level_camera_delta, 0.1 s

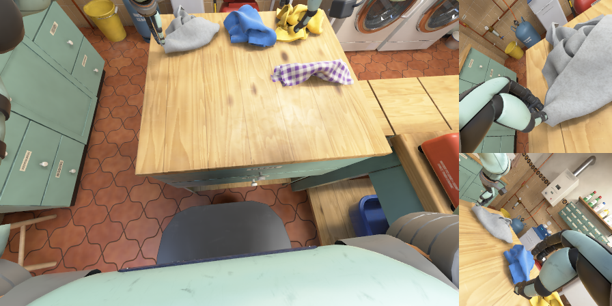R 140 205 398, -18 94 30, -48 -35 81, 49, tips 13 8 105, 18 70 106, 4 71 105. L -216 353 520, 9 99 -13, 55 -16 -82, 1, tips 15 -35 103, 18 -49 105, 5 -48 105. Base. Head -6 54. Camera 1217, 2 94 34, 100 -3 0

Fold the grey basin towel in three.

R500500500500500500501t500500500i500500500m500501500 L500492498500500500499t500480490i499517493m500509496 B500500500
